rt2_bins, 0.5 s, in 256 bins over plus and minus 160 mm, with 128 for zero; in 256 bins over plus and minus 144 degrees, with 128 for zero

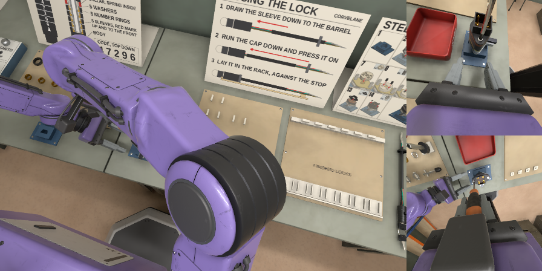R 394 71 230, 1 0 -100, 2 -100 0, 31. L 392 112 34, 6 -76 -64, -100 -8 0, 50. Base. Camera 218 -217 787, 34 13 -93, 34 -94 0

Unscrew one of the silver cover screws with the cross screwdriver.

0 128 128 128 128 128 150 255 128 128 128 128 128 128 120 128 128 128
